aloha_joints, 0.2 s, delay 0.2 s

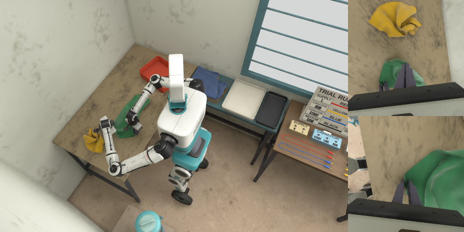R joints 76 2 -101 82 74 -77 7, 417 53 815, 5 -1 -100, 97 -23 5, 14. L joints 62 41 -62 97 69 -73 -68, 560 131 934, 32 -34 -88, 81 -38 44, 3. Torso joints 399. Base. Camera -322 742 2596, 26 -45 -85, -90 -43 -4
[1.074, 0.716, -1.081, 1.698, 1.205, -1.269, -1.192, 0.02, 1.324, 0.034, -1.760, 1.439, 1.292, -1.350, 0.129, 0.11, 0.399, 0.000, 0.000, 0.000]

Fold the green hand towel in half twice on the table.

[1.075, 0.715, -1.081, 1.697, 1.204, -1.269, -1.191, 0.00, 1.324, 0.036, -1.758, 1.419, 1.295, -1.347, 0.106, 0.03, 0.399, 0.000, 0.000, 0.000]
